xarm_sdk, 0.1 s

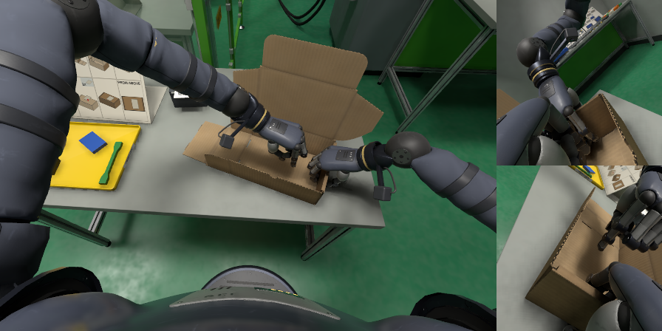R 420 -185 830, 1 2 -100, 37 93 2, 26, tips 15 26 124, 21 67 126, 4 67 125, -12 68 121, -27 70 109. L 438 -94 885, -12 -35 -93, 29 88 -37, 0, tips 21 -44 81, 18 -47 124, 6 -44 74, -10 -40 66, -22 -38 59. Camera 118 4 1378, 52 3 -85, 6 -100 0
right.set_servo_cartesian([419.8, -185.1, 830.3, 178.6, 0.0, 158.1])
right.set_gripper_position(226)
right.move_thumb(15.2, 26.3, 123.9)
right.move_index(20.6, 66.8, 125.6)
right.move_middle(3.9, 66.8, 125.2)
right.move_ring(-11.9, 68.3, 121.2)
right.move_little(-27.4, 69.6, 109.1)
left.set_servo_cartesian([438.1, -93.6, 884.7, -158.3, -0.1, 161.9])
left.set_gripper_position(0)
left.move_thumb(21.1, -43.7, 80.6)
left.move_index(17.6, -47.3, 124.4)
left.move_middle(6.3, -43.6, 74.2)
left.move_ring(-10.3, -40.5, 66.0)
left.move_little(-22.1, -38.5, 59.4)

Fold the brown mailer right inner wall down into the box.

right.set_servo_cartesian([420.4, -184.9, 832.6, 176.2, -0.3, 158.1])
right.set_gripper_position(227)
right.move_thumb(15.4, 26.8, 123.7)
right.move_index(20.6, 66.2, 124.9)
right.move_little(-27.5, 70.1, 109.1)
left.set_servo_cartesian([438.4, -93.3, 884.4, -158.3, -0.1, 162.0])
left.move_thumb(21.1, -43.8, 80.6)
left.move_index(17.6, -47.4, 124.7)
left.move_middle(6.6, -43.2, 74.6)
left.move_ring(-10.3, -40.5, 65.9)
left.move_little(-21.7, -38.6, 60.0)
